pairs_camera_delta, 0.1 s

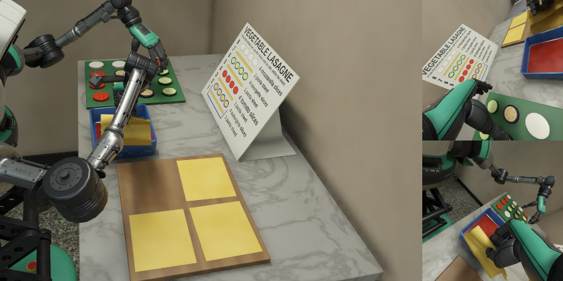R -231 -60 1148, -6 81 58, -47 -53 70, 0, tips 16 37 123, 21 52 124, 5 47 125, -12 47 121, -28 89 109. L -224 -256 1465, -6 82 57, -86 -34 39, 96, tips 15 12 123, 21 -106 124, 4 -106 125, -13 -107 122, -28 -104 102. Base. Camera 771, 6 -82 -57

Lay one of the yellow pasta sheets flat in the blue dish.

R: position x=+1 y=+15 z=+8 rotation rx=-0.2 ry=-0.1 rz=+0.0 thumb thumb_x=+2 thumb_y=+22 thumb_z=-9 index index_x=-1 index_y=-12 index_z=-5 middle middle_x=+0 middle_y=-8 middle_z=-5 ring ring_x=+0 ring_y=+1 ring_z=+0 little little_x=+0 little_y=+0 little_z=+0 | L: position x=+0 y=+0 z=+0 | base forward=+0 left=+0 turn_left=+0.0
